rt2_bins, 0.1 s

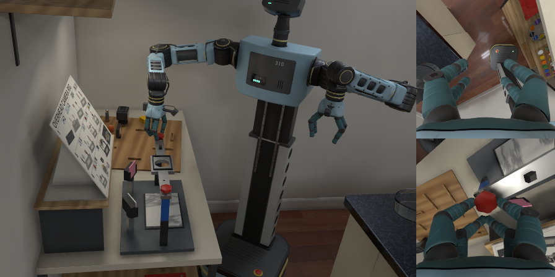R 466 -321 253, 0 0 -100, 99 15 0, 30, tips 19 -23 130, 19 24 131, -19 5 130, -19 -5 130. L 361 300 400, 0 0 -100, 0 -100 0, 60, tips 19 38 131, 19 -38 131, -19 -37 131, -19 38 131. Base. Camera 1647 449 978, -81 -37 -46, -45 89 9

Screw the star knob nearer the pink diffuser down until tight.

0 127 128 128 128 128 116 219 128 128 128 128 128 128 128 128 128 128 128 128 128 128 128 128 128 128 117 128 128 128 128 128 128 128 128 128 128 128 128 128 128 128
